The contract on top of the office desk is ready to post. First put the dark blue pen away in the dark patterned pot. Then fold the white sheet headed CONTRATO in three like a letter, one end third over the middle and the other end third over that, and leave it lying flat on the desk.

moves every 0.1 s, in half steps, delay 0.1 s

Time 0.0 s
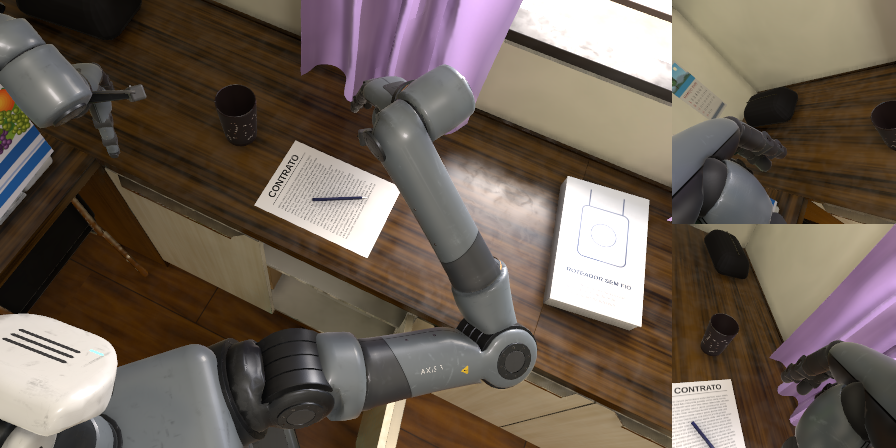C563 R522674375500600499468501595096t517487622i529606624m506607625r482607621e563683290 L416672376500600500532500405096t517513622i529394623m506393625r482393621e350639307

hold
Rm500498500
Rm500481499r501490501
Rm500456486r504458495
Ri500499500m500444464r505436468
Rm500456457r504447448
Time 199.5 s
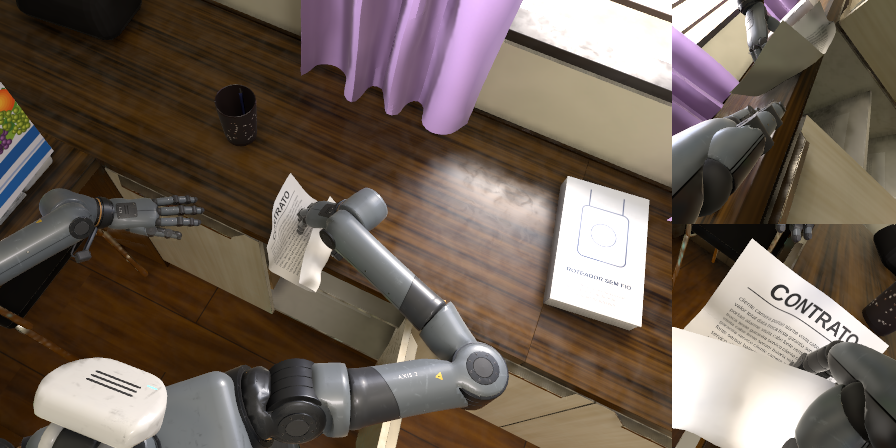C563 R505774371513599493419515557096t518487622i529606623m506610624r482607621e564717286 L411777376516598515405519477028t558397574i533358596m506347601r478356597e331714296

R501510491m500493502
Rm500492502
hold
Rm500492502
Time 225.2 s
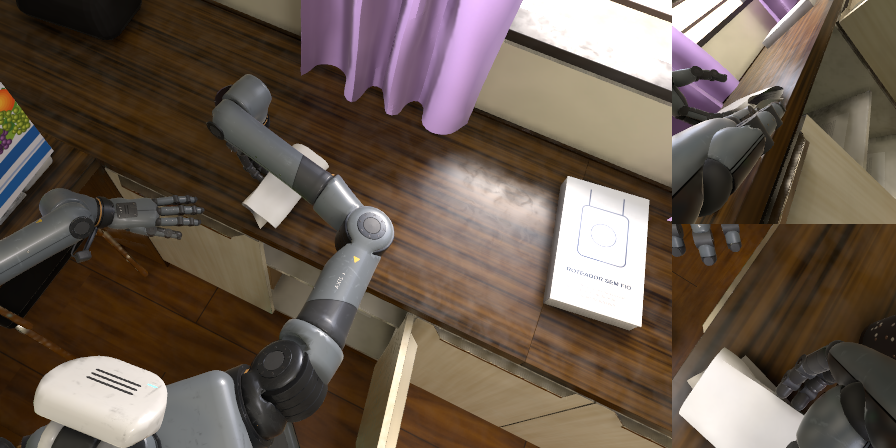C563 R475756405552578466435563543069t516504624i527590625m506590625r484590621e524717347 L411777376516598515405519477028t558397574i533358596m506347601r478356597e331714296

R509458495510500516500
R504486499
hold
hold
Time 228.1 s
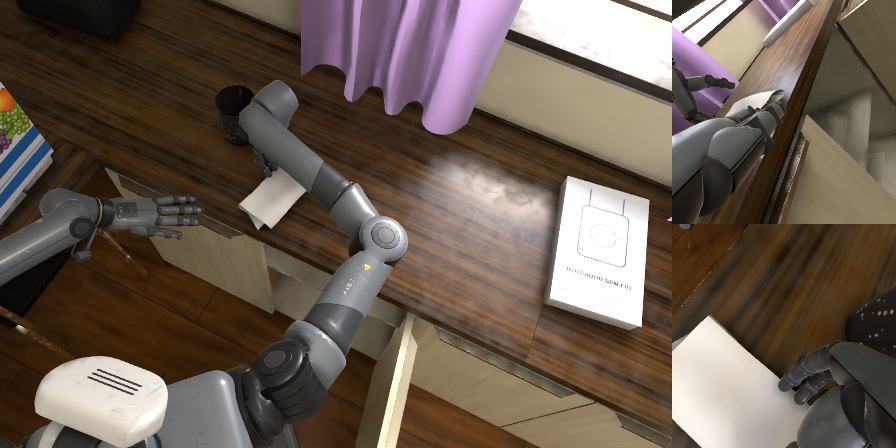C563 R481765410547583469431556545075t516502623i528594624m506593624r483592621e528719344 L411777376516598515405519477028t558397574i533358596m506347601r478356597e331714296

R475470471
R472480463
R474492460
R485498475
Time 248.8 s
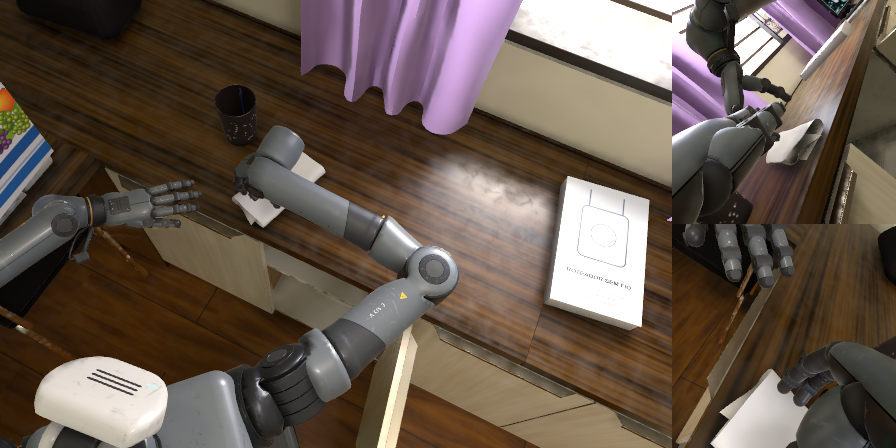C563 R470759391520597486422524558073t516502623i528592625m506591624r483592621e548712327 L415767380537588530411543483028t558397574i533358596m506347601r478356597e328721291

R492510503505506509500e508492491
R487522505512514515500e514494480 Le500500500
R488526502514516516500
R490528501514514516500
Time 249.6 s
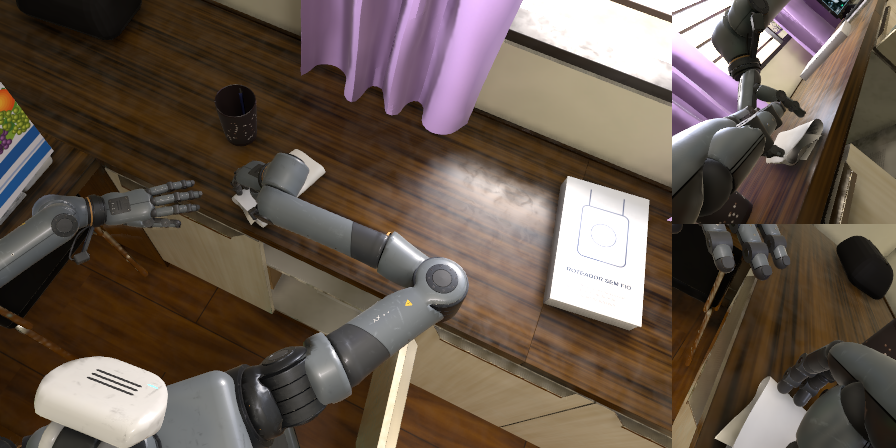C563 R466768392505600496428506569073t516502623i528592625m506591624r483592621e552712321 L415767380537588530411543483028t558397574i533358596m506347601r478356597e328721291

R492510507497500499500
R488508508496500495500
R487506511493500492500
R485506512490500491500
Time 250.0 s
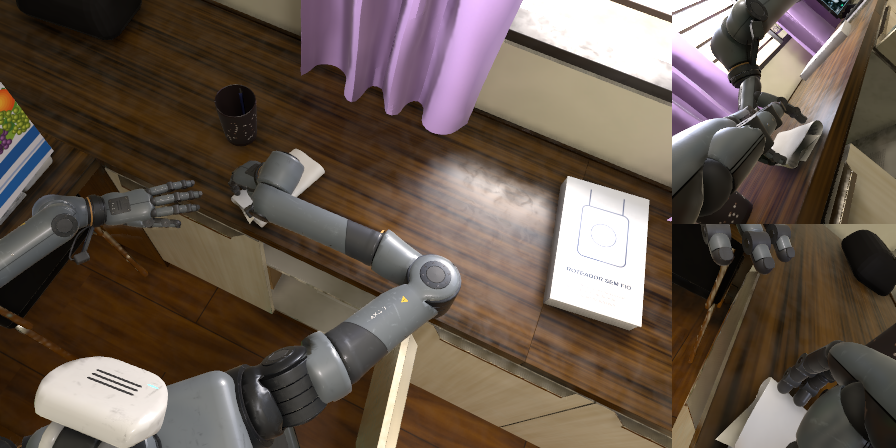C563 R464770394507600494428510569073t516502623i528592625m506591624r483592621e550716324 L415767380536588530411543483028t558397574i533358596m506347601r478356597e328721291

R485508512490500489500
R488508508489500487500
R490506508489500487500i500499500
R492508507489500487500
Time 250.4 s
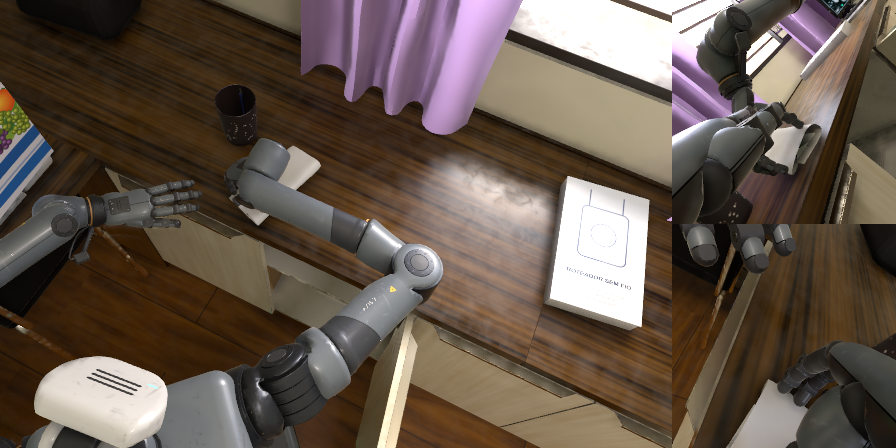C563 R462771396516598485429522567073t516502623i528592625m506591624r483592621e544721331 L415767380536588530411543483028t558397574i533358596m506347601r478356597e328721291

R493508504490500489500
R496506501490500491500
R500504500494500494500
R500502500
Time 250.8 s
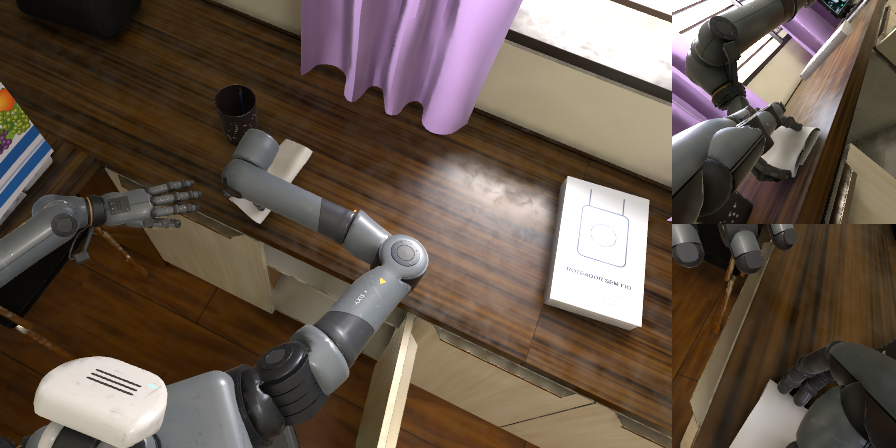C563 R461772397523595478431532565072t516502623i528591625m506591624r483592621e538723336 L415767380536588530411543483028t558397574i533358596m506347601r478356597e328721291

hold
Ri500501500
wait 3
R504500499503500503500
R505496496507500508500
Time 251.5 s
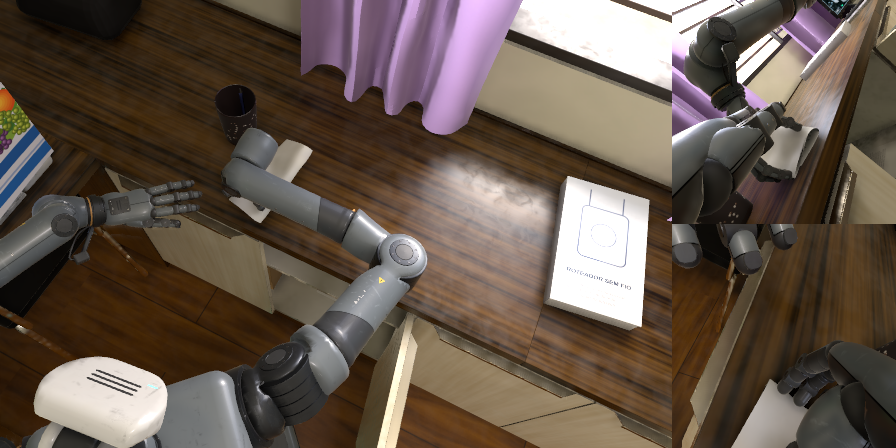C563 R461773397523595479431531565073t516502624i528591625m506591624r483592621e538722336 L415767380537588530411543483028t558397574i533358596m506347601r478356597e328721291

R508492493510500511500
R510492492513500513500
R510492492513500514500
R512492492511500513500
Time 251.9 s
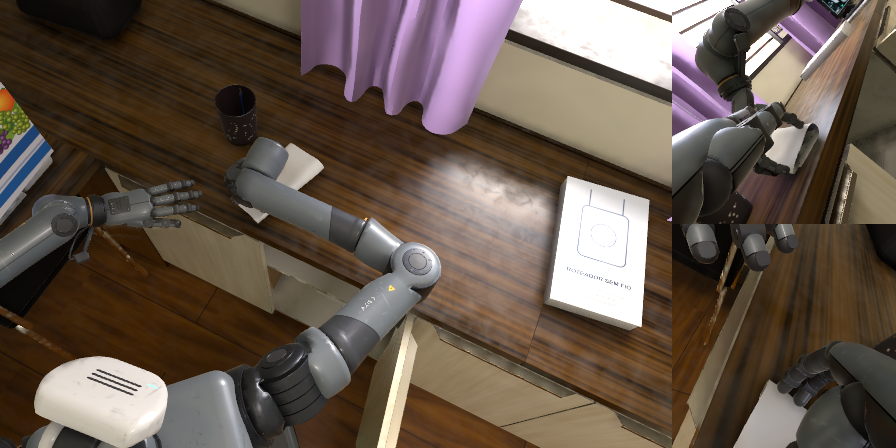C563 R462771395514598487429518568073t516502624i528592625m506591624r483592621e545720330 L415767380537588530411543483028t558397574i533358596m506347601r478356597e328721291

R511490490510500509500
R511490490507500508500
R511490490
R510490492
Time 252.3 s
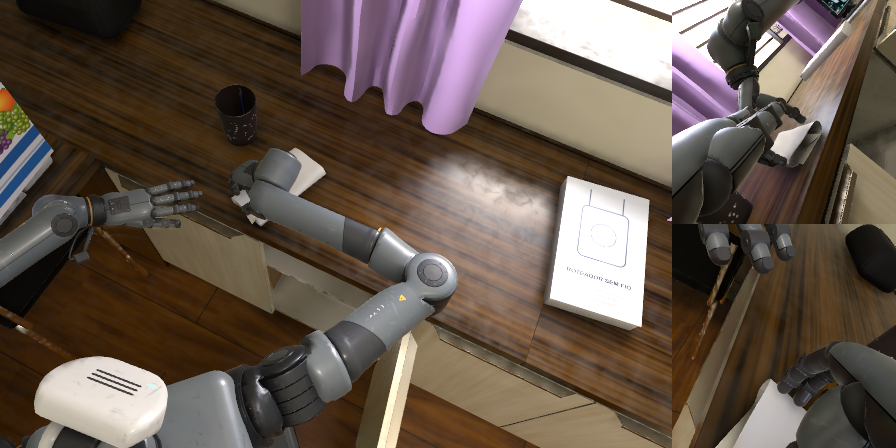C563 R465769393508599493428511569073t516502623i528592625m506591624r483592621e550716324 L415767380537588530411543483028t558397574i533358596m506347601r478356597e328721291

R505486496497500497500
R503480497494500494500
R503474497490500491500
R505474496490500489500
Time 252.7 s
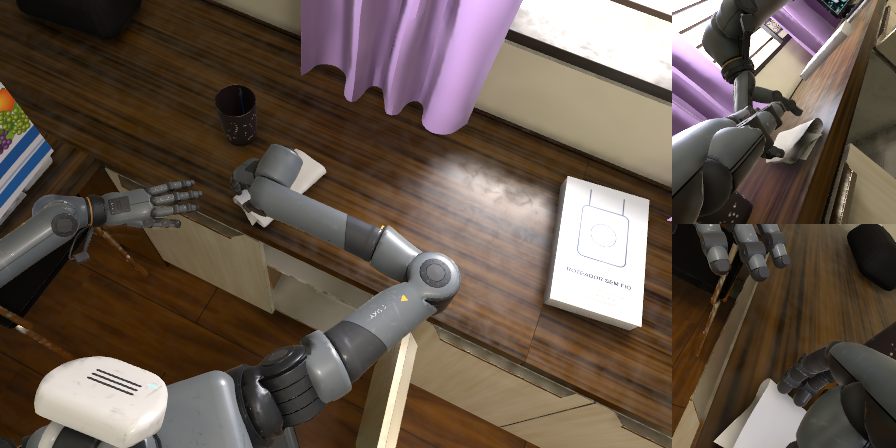C563 R466765392512599488429517568073t516502624i528592625m506591624r483592621e549714326 L415767380537588530411543483028t558397574i533358596m506347601r478356597e328721291

R502482499493498492500
R500494500
hold
hold
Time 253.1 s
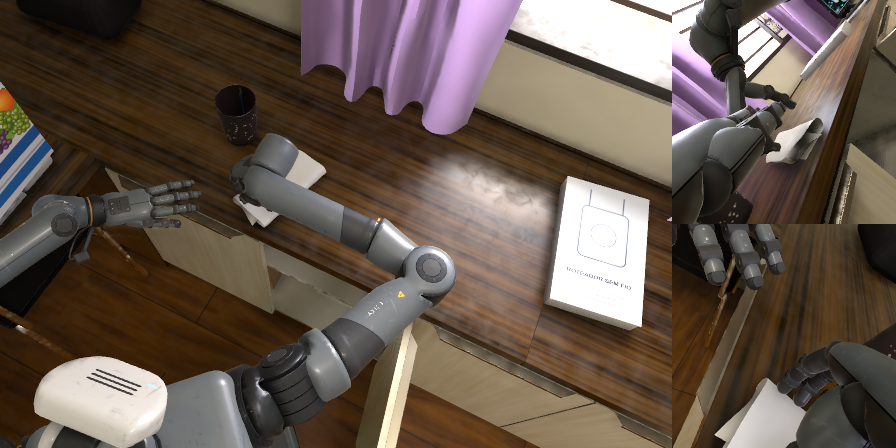C563 R466763392516598485429521567073t516502623i528592625m506591624r483592621e547714327 L415767380537588530411543483028t558397574i533358596m506347601r478356597e328721291

R504510501509502508500
R508522499516502516500
R508522497514500516500
R506518498511498513500
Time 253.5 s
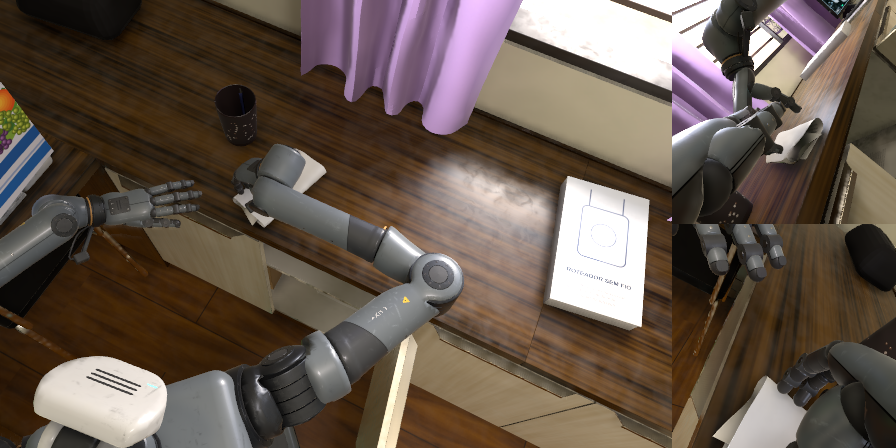C563 R467766392507600494428509569073t516502623i528592625m506591624r483592621e552713322 L415767380537588530411543483028t558397574i533358596m506347601r478356597e328721291

R500516500
R494514502
R491512505497502499500
R491508510496502495500
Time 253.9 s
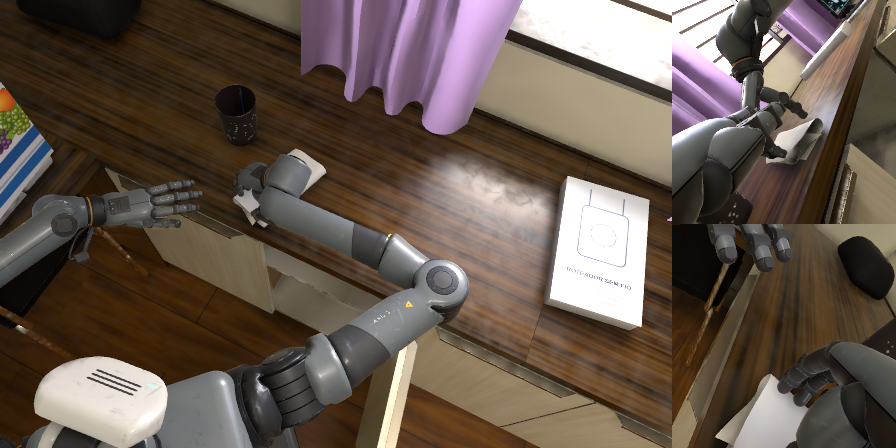C563 R466769393505600495428506569073t516502623i528592625m506591624r483592621e552714321 L415767380537588530411543483028t558397574i533358596m506347601r478356597e328721291

R489506510496500493500
R488508508493500492500
R492508507490500491500
R493508504487500487500i500499500
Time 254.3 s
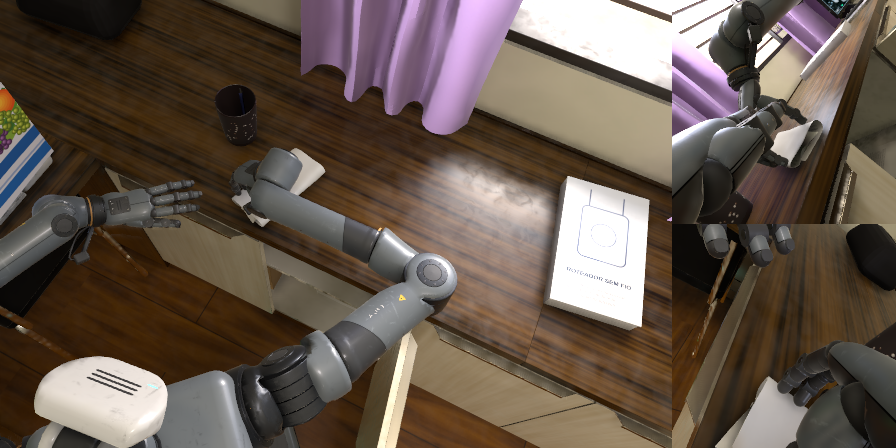C563 R465771394510599491428513568073t516502623i528592625m506591624r483592621e549718325 L415767380536588530411543483028t558397574i533358596m506347601r478356597e328721291

R493506504488500485500
R493508504489500487500
R495508504490500489500
R496506501490500489500
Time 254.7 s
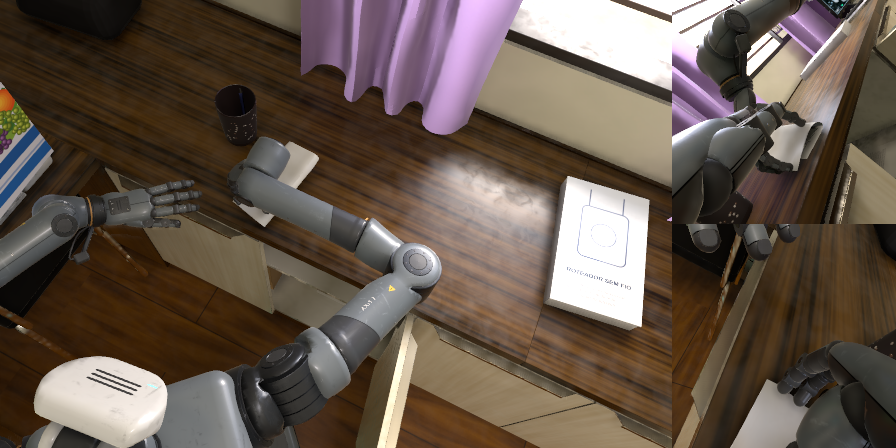C563 R464773395520596481430528566073t516502623i528591625m506591624r483592621e542721333 L415767380536588530411543483028t558397574i533358596m506347601r478356597e328721291

R498504501493500492500
hold
hold
hold
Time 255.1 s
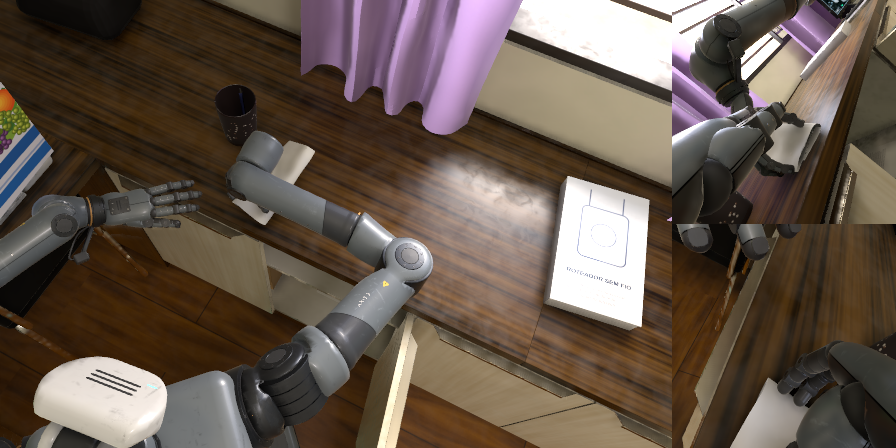C563 R463773395523595478431532565073t516502623i528591625m506591624r483591621e540722335 L415767380537588530411543483028t558397574i533358596m506347601r478356597e328721291

Rt501500500
Ri500501500
R504500499501500504500
R505498496507500508500
R505494496510500511500
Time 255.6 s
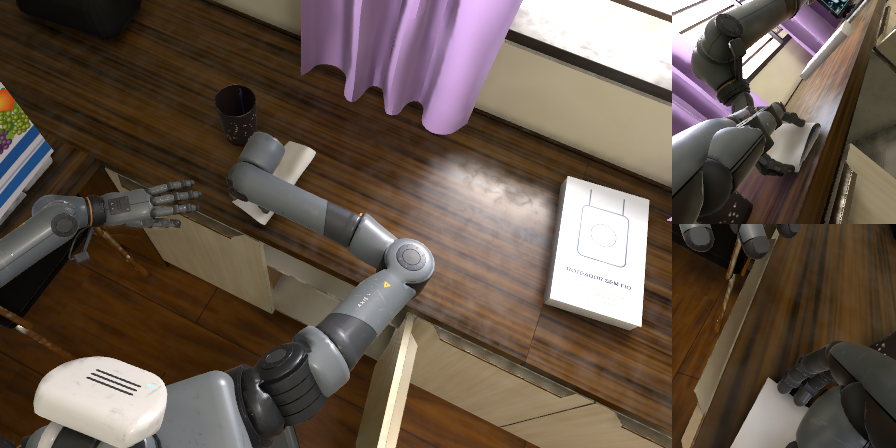C563 R464773395521596481430528566073t517502624i528591625m506591624r483592621e542721333 L415767380537588530411543483028t558397574i533358596m506347601r478356597e328721291

R507492496511500513500
R510492492513500513500
R511492490513500513500i500499500
R511490490510500511500
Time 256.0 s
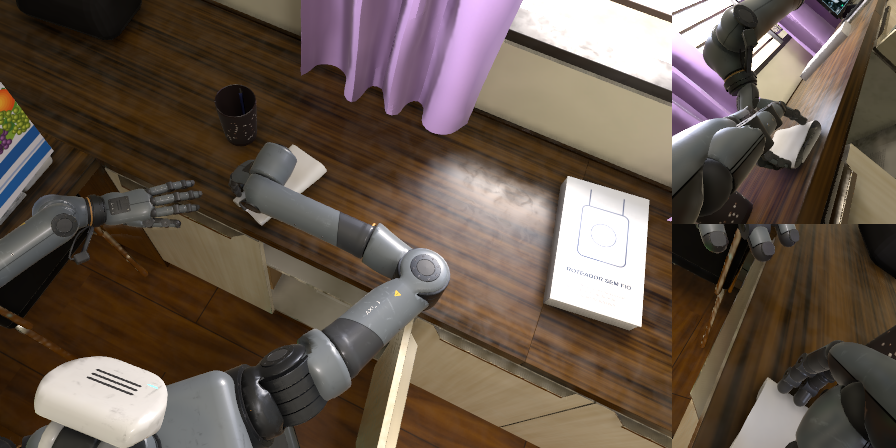C563 R465771394511599490428515568073t517502624i528592625m506591624r483592621e548718326 L415767380537588530411543483028t558397574i533358596m506347601r478356597e328721291

R511490490507500508500
R510492492
R507490496
R505486496497500497500
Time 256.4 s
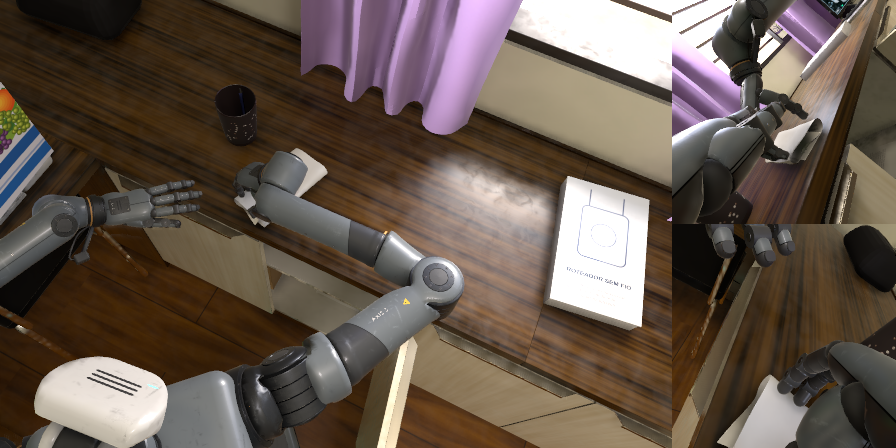C563 R467769392508599493428510569073t517502623i528591625m506591624r483592621e551715323 L415767380537588530411543483028t558397574i533358596m506347601r478356597e328721291

R505480496494500494500
R503474497490500489500
R503468497484500484500
R524466509480500479500
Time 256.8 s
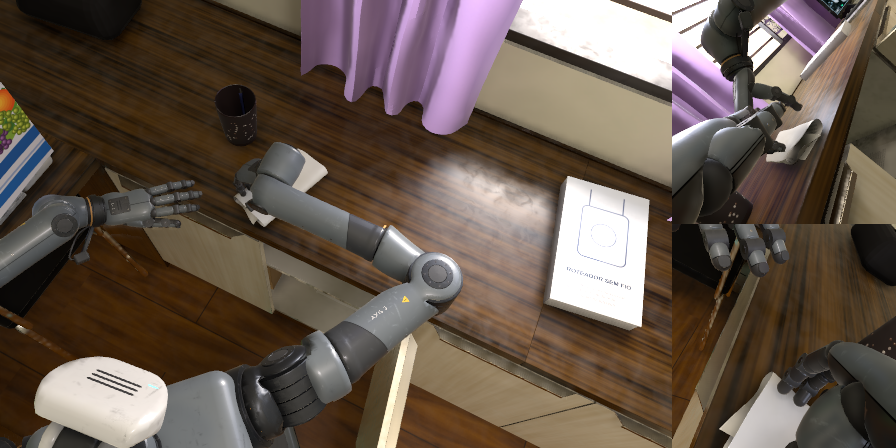C563 R468765391514598487429519568073t517502623i528591625m506591624r483592621e550714324 L415767380536588530411543483028t558397574i533358596m506347601r478356597e328721291

R558470529480500477500
R585478543480500477500
R594488546478500478500
R596498545480500477500
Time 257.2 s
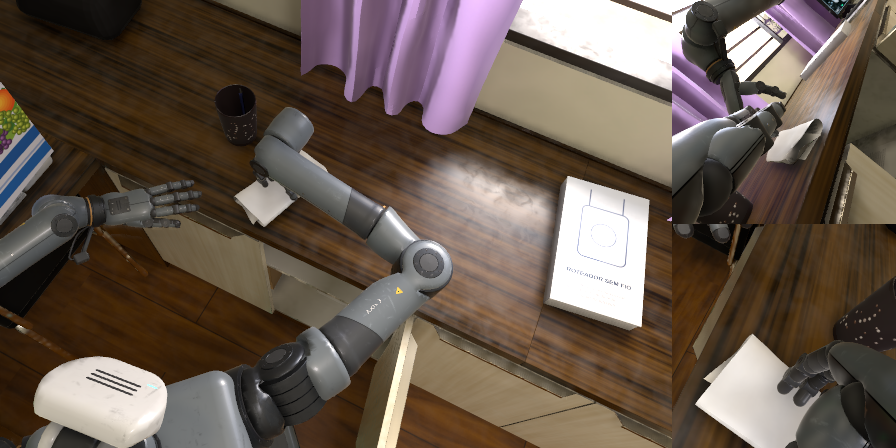C563 R483759397529591472434541563073t517502623i528591625m506591624r483592621e546712330 L415767380536588530411543483028t558397574i533358596m506347601r478356597e328721291

R595506543482498479500
R574508532486498484500
R537504515
hold
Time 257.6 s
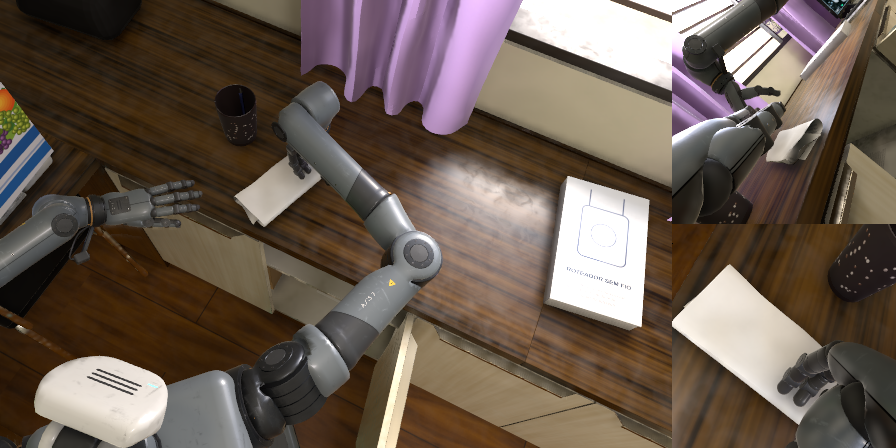C563 R501759405541583461439556556073t517502623i528591625m506591624r483592621e541713334 L415767380536588530411543483028t558397574i533358596m506347601r478356597e328721291

hold
hold
R509512497503498503500e511492490
R517524494506498506500
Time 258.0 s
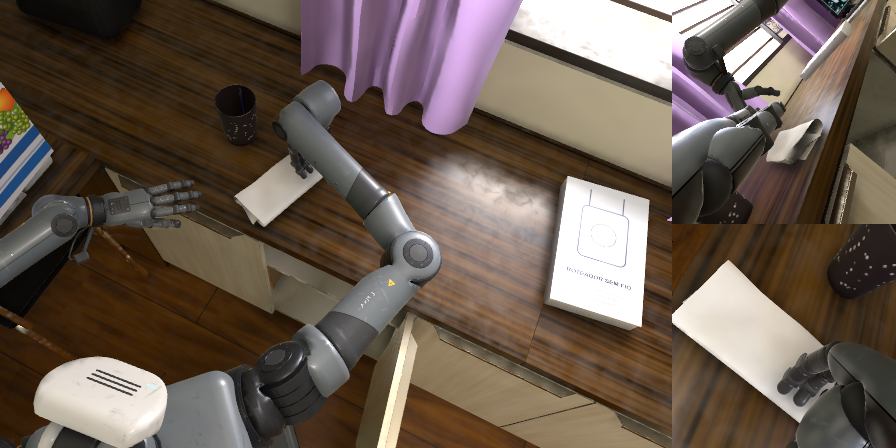C563 R502760405541583462439555556073t517502624i528591625m506591624r483592621e542713333 L415767380537588530411543483028t558397574i533358596m506347601r478356597e328721291

R514526493506498506500
R507522496506498506500
R499516503
R492512507
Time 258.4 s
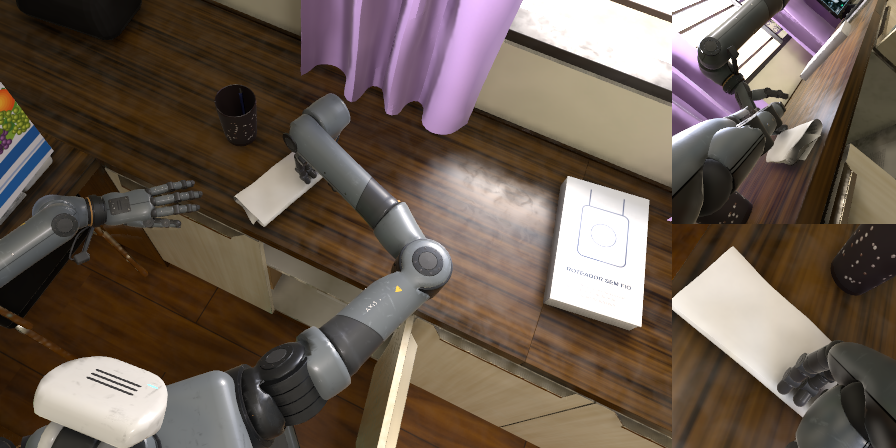C563 R504765404538586466436550558073t517502624i528591625m506591624r483592621e545712330 L415767380537588530411543483028t558397574i533358596m506347601r478356597e328721291

R489512510
R491514510
R492516507
R493516504
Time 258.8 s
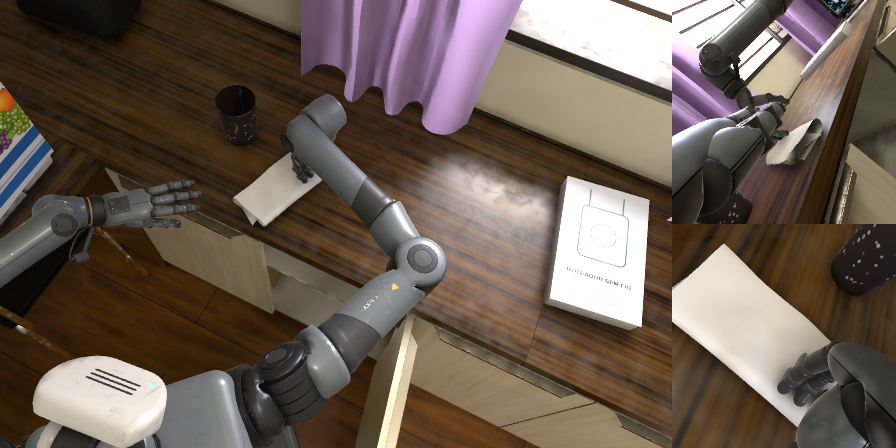C563 R501768406538586466436551558073t517502624i528591625m506591624r483592621e543715332 L415767380537588530411543483028t558397574i533358596m506347601r478356597e328721291

R495514504
R497512503
hold
hold
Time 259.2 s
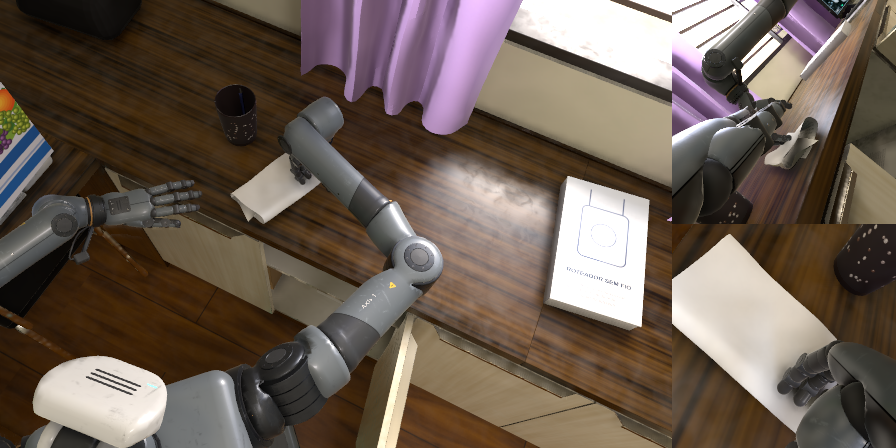C563 R501771407537586466436550558072t517502623i528591625m506591624r483592621e543716333 L415767380537588530411543483028t558397574i533358596m506347601r478356597e328721291

Rm500501501
hold
hold
Rm500501500
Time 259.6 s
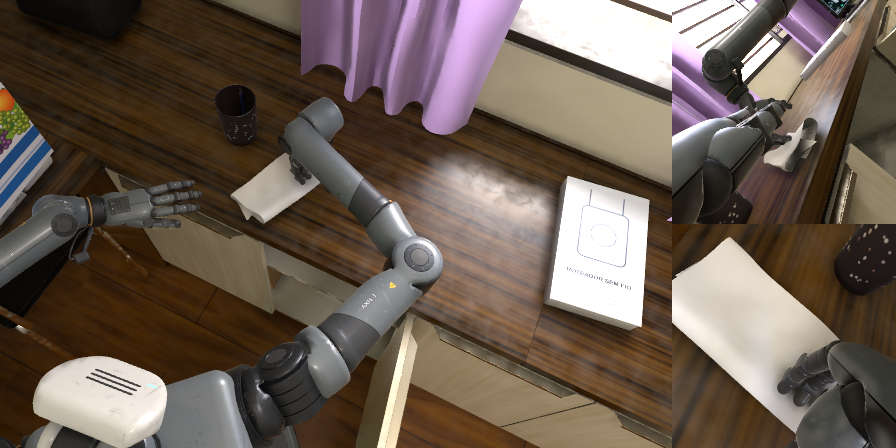C563 R501770407537586466436550558073t517502623i528591625m506591625r483592621e543716333 L415767380537588530411543483028t558397574i533358596m506347601r478356597e328721291

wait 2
R500496500
R500494500m500502500
R501490497
R501488497m500501500
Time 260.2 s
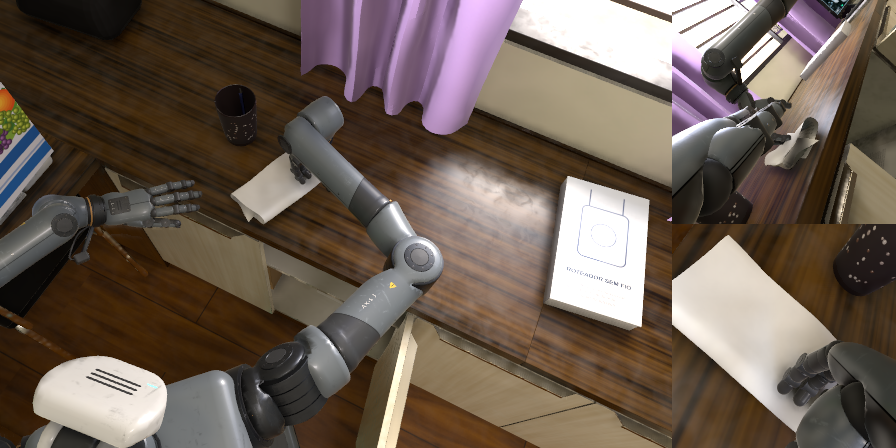C563 R501769406537586466436550558073t517502623i528591625m506592625r483592621e543716333 L415767380537588530411543483028t558397574i533358596m506347601r478356597e328721291

R502486499m500499500
R502486499
R503486497
R503486497
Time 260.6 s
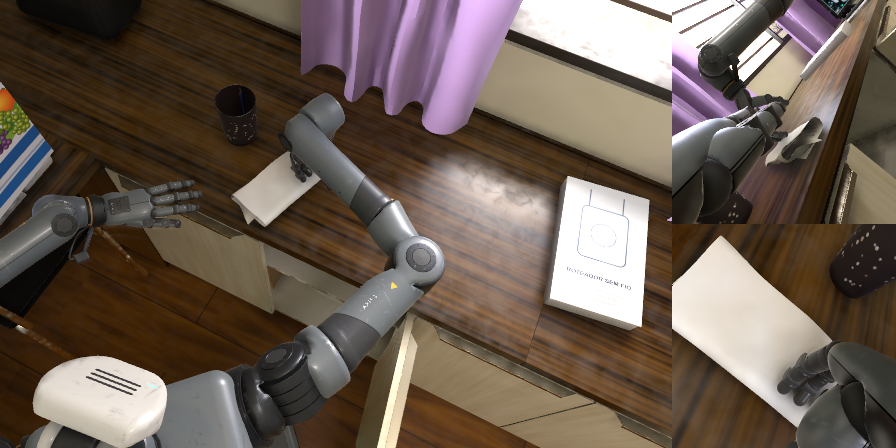C563 R501767406537586466436550558073t517502624i528591625m506592625r483592621e543715332 L415767380537588530411543483028t558397574i533358596m506347601r478356597e328721291

R501484497
R501482497
R501476497
R500472500
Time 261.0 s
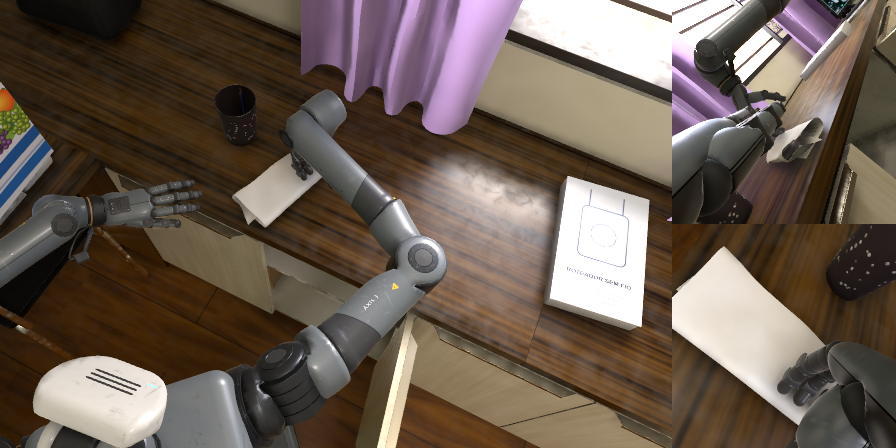C563 R502763406537586466436550558073t517502623i528591625m506591625r483592621e544713332 L415767380537588530411543483028t558397574i533358596m506347601r478356597e328721291

R500482500
R500494500
hold
hold
R469492483508500510500
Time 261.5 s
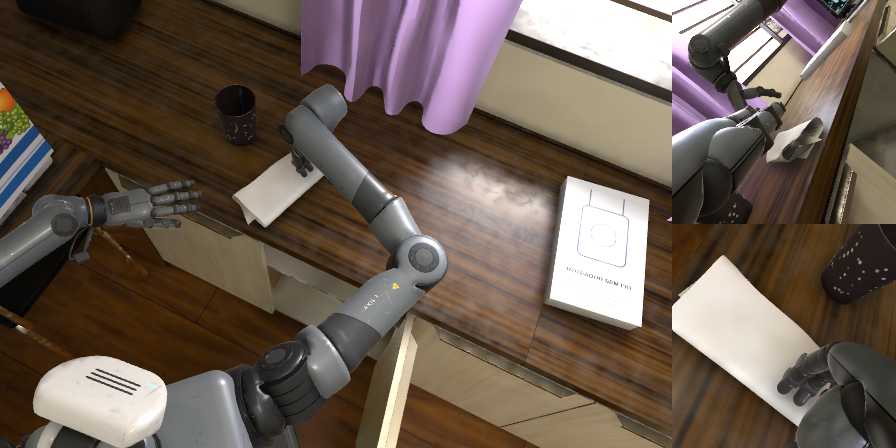C563 R502760406537586466436550558073t517502623i528591625m506591625r483592621e544712332 L415767380537588530411543483028t558397574i533358596m506347601r478356597e328721291

R436486469517500518500
R426488462520502521500e528482471
R422496463520500523500e524480471
R423502465519498525500
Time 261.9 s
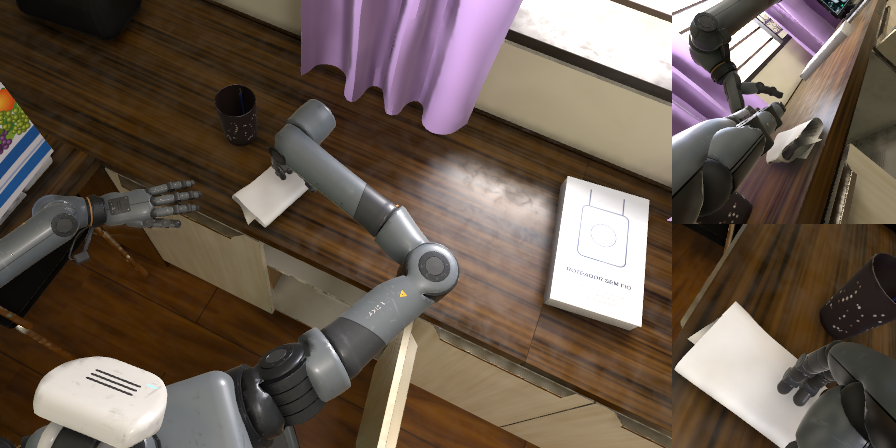C563 R486758399524595479430532564073t517502623i528591625m506591625r483592621e549709326 L415767380537588530411543483028t558397574i533358596m506347601r478356597e328721291

R425506467519498523500
R435510472518498521500
R446516478515498520500
R464520487512500515500
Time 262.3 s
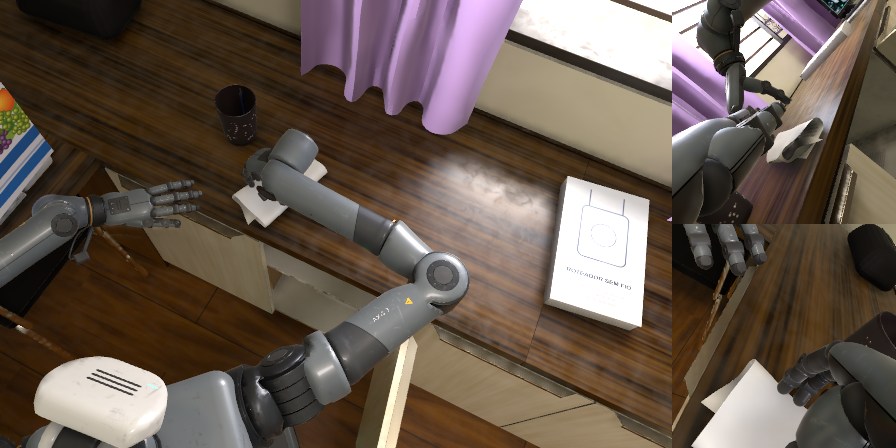C563 R471761394509599493426512566073t517502623i528591625m506591625r483592621e552708322 L415767380537588530411543483028t558397574i533358596m506347601r478356597e328721291

R481524494508500510500
R491524499504500507500
R496522499504500505500
R498520501501500502500
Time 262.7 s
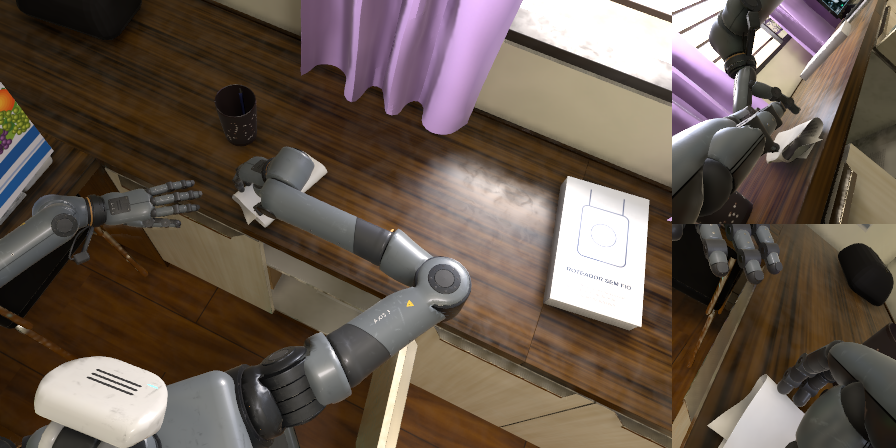C563 R467765393503600497425504566073t517502623i528591625m506591625r483592621e552710320 L415767380537588530411543483028t558397574i533358596m506347601r478356597e328721291

R497518503497500499500
R494512506497500497500
R494510506499500496500
R492510507498500494500
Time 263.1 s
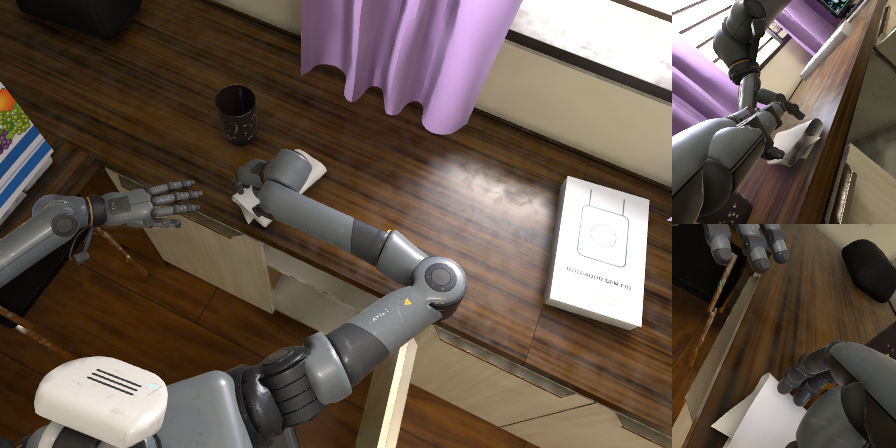C563 R467768394505600496425507566073t517502623i528591625m506591625r483592621e551713322 L415767380537588530411543483028t558397574i533358596m506347601r478356597e328721291

R488508508496500495500
R487506511494500496500
R489506510496500495500
hold
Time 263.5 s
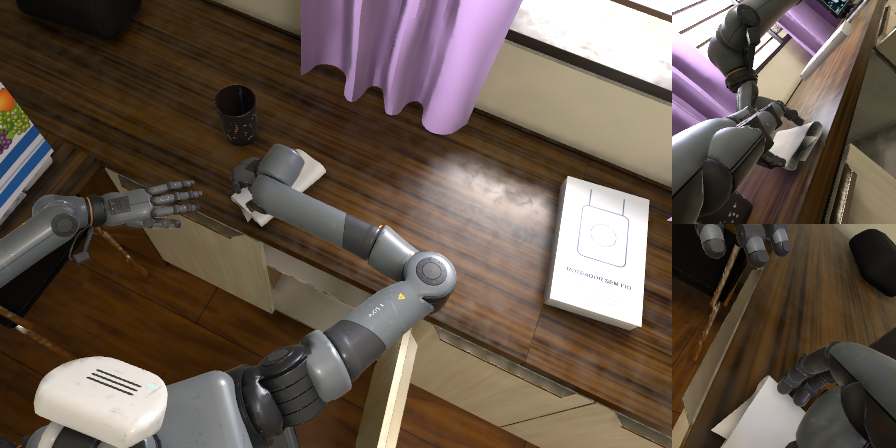C563 R464770396509599492426512566073t517502623i528591625m506591625r483592621e547718327 L415767380536588530411543483028t558397574i533358596m506347601r478356597e328721291

R498500501
R500500500500500500500
R500500500
hold
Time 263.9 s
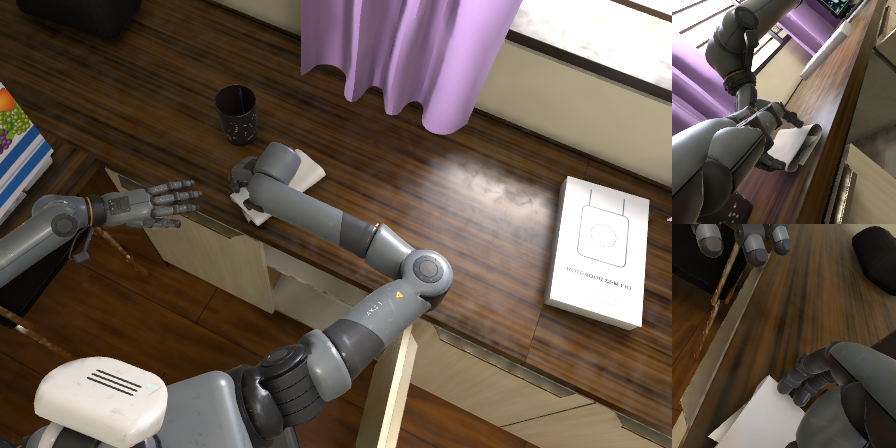C563 R464771396509599492426512566073t517502623i528591625m506591625r483592621e547718327 L415767380537588530411543483028t558397574i533358596m506347601r478356597e328721291

hold
hold
R503502497504500505500
R506504494508500510500t500501500i500499500r500498500
R512504492507500508500t500505501i500497501m500499500r501494500
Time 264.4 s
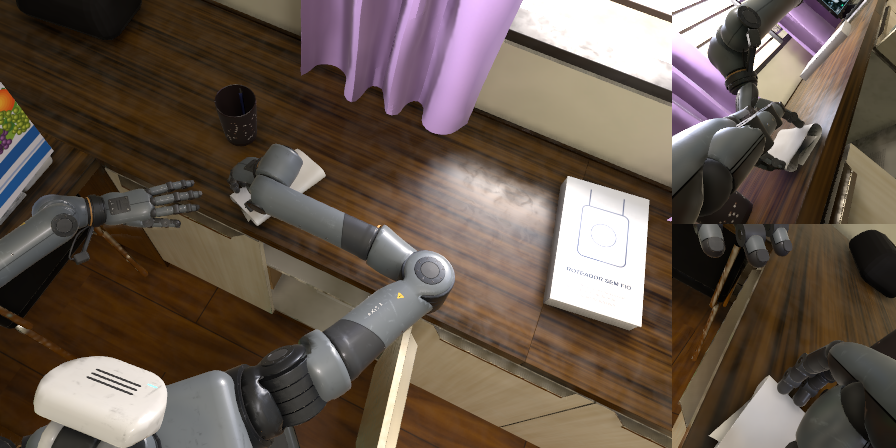C563 R464771396506600495425508566073t517502623i528591625m506591625r483591621e549717325 L415767380537588530411543483028t558397574i533358596m506347601r478356597e328721291

R511502490506500506500t500502500i500498500m500498500r500498500
R511504490504500507500t500504500i500498500m500499500r500495500
R510504492506500506500t499500500i500500499m500498500r500501500
R511504494510500509500t500502500i500499500r500497500
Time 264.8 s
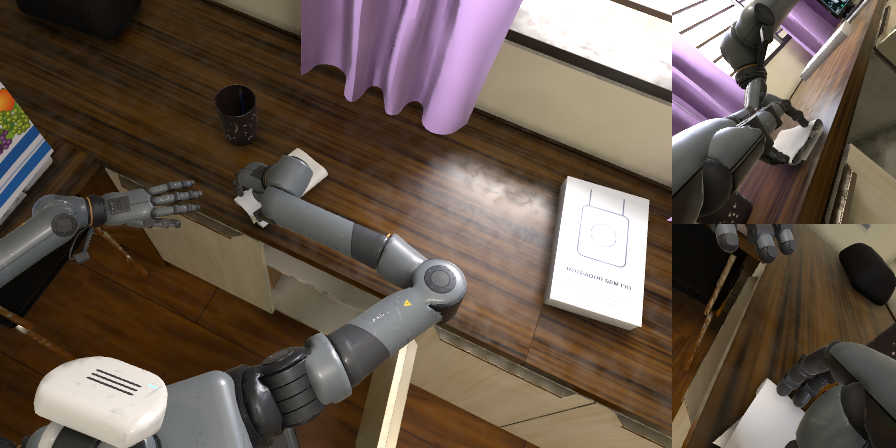C563 R467772394501600500425501566067t517506624i527588625m506590625r484587621e553714320 L415767380537588530411543483028t558397574i533358596m506347601r478356597e328721291

R510506492510500511500t500507500i500496500m500496500r500497500
R510508492508500512500t500512500i500494501m500496500r500496500
R508508493508500512500t500508500i500495500r500496500
R505506496m500496500r500495500
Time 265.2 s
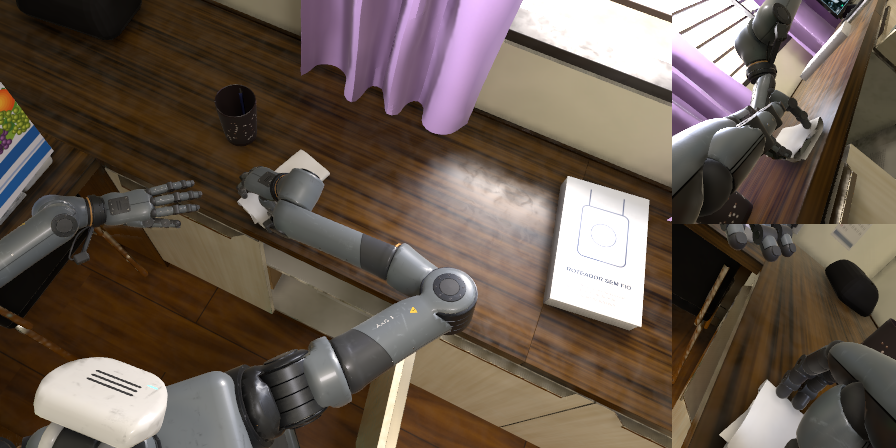C563 R468772393493600506425491566056t517513624i527585625m506586625r484584621e555711316 L415767380537588530411543483028t558397574i533358596m506347601r478356597e328721291

R501504497i500496500m500496500r500495500
R500502500500500500500r500495500
Rm500497500r500496500
Ri500498500r500497500
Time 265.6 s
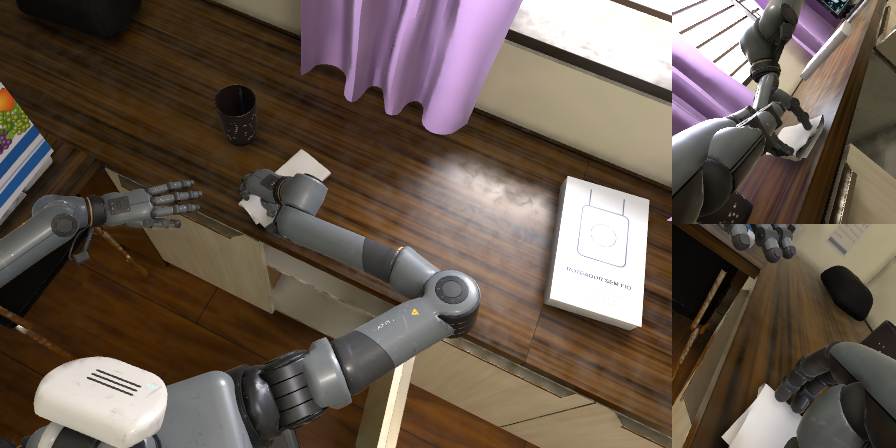C563 R468773393491599508426488566050t517515624i527581625m506582625r485578621e556709314 L415767380537588530411543483028t558397574i533358596m506347601r478356597e328721291

Rm500498500r500497500
Ri500498500
Rm500498500r500498500
hold
Ri500499500r500498500
